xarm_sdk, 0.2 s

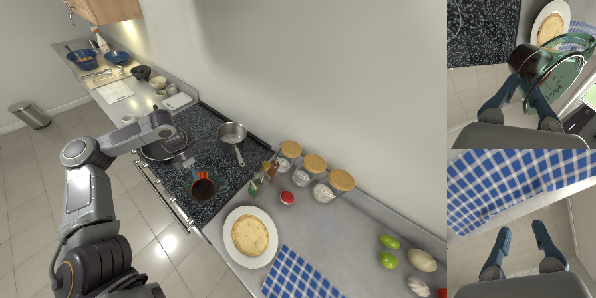R 295 -407 1096, 0 0 -100, -18 -98 0, 33. L 327 330 1149, -4 -52 -86, -7 -85 52, 6. Base. Head 45 52. Camera 213 53 1674, 43 44 -79, 71 -71 0
right.set_servo_cartesian([294.7, -407.4, 1095.8, 179.9, 0.2, -10.3])
right.set_gripper_position(389)
left.set_servo_cartesian([327.3, 330.0, 1148.8, 148.8, -0.1, -4.8])
left.set_gripper_position(65)
base.move(0.0, 0.0, 0.0)
head.move(45.1, 52.0)

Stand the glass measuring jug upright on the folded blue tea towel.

right.set_servo_cartesian([295.0, -406.9, 1095.9, 179.9, 0.2, -10.3])
left.set_servo_cartesian([327.4, 330.6, 1151.3, 147.9, -0.1, -4.8])
left.set_gripper_position(5)
base.move(-0.9, -45.8, 0.1)
head.move(44.9, 52.1)
